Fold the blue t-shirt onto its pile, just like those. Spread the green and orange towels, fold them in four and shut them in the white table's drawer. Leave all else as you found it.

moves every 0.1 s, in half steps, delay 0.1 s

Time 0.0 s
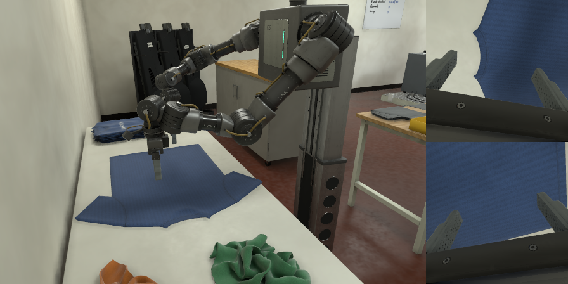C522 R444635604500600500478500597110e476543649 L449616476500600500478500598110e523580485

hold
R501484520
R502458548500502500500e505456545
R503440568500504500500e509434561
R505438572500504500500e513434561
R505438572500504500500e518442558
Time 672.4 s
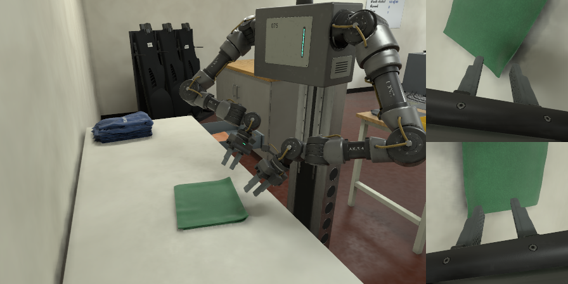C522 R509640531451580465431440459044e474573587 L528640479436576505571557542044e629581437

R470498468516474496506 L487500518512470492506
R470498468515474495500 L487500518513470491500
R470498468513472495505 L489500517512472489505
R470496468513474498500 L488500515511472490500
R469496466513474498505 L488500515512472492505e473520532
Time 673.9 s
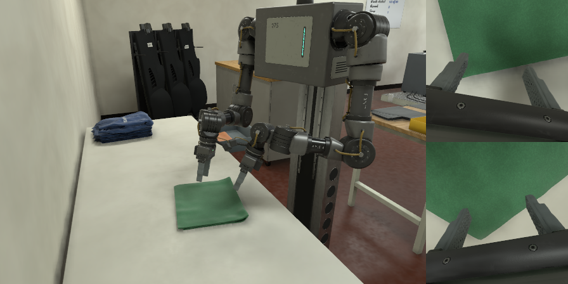C522 R484640506483597480480477405080e526600583 L518640493460592492523518596080e613601476

R464498469516474496500 L488498520512472492500
R466500468516474496505 L488500520513472491506
R468498472516476496500 L489500519512470489500
R468498472516474496505 L489500522511470490505
R468498473516474496500 L488500520511472490500
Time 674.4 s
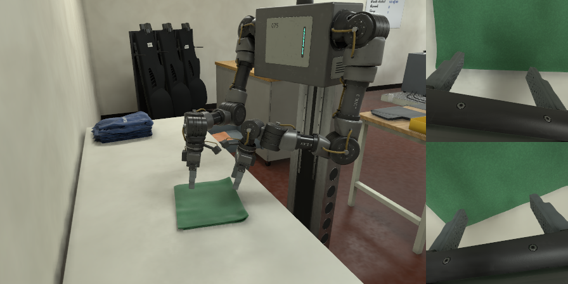C522 R475640498490599491503492400096e516593567 L515640498471595494498506600096e606602488

R468502472514474497500 L489502517512474492500
R479522481508484498500 L493522513509482495500
R491544496 L498544505
R501556502500500500500 L501556502
R501554502 L500554500500500500500
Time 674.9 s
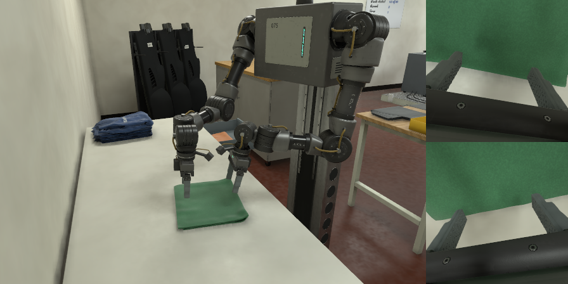C522 R470647494493600499517500402096e504584560 L513647501476597496483500598096e602602492

R500536500 L502536499
hold
hold
hold
hold
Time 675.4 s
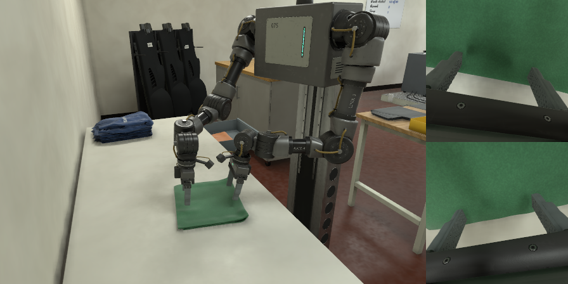C522 R470653494493600499517500401096e501583561 L513653501476597496483500598096e602601489

hold
R500512500 L500512500
R502524499 L500522500
R502528499 L502528499
R501526497 L502526499
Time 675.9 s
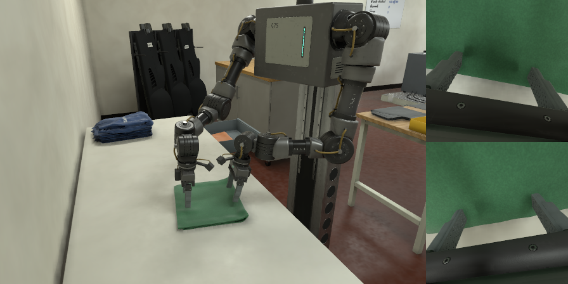C522 R470656494493600499517500401096e500583561 L513656501476597496482500598096e602601488

R502520499 L502520499
R500514500 L501514502
R500510500 L501510502
R499508498 L500508500
R499510498 L500508500
